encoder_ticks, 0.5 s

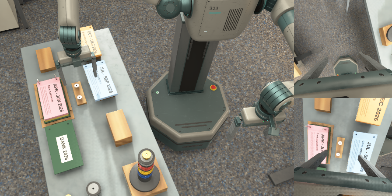R joints 18 132 -63 123 113 -38 -22, 237 -642 916, 3 0 -100, -24 97 -1, 128. L joints 85 5 -62 79 79 -115 70, 639 -26 1026, 0 0 -100, 0 -100 0, 128. Torso joints 654. Base. Camera 1058 -482 1986, -54 10 -84, 12 99 4
2253,3546,1329,3451,3337,1610,1803,128,3017,2111,1338,2944,2947,735,2839,128,654,0,0,2048

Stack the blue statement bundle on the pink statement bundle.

2163,3585,1361,3609,3194,1705,2013,128,3016,2110,1337,2944,2947,735,2840,128,655,0,0,2048
